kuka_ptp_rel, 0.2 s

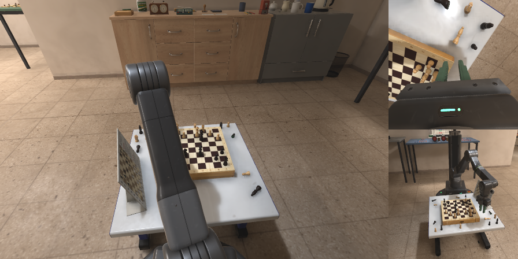R joints -21 58 47 0 75 75, 712 184 509, 0 0 -100, 81 59 0, 25. Torso joints 20. Base. Camera -82 1 1075, 79 1 -61, 1 -100 0

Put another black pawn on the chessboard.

PTP_REL {A1 -1.40, A2 6.09, A3 -9.19, A4 -0.01, A5 3.08, A6 1.40}
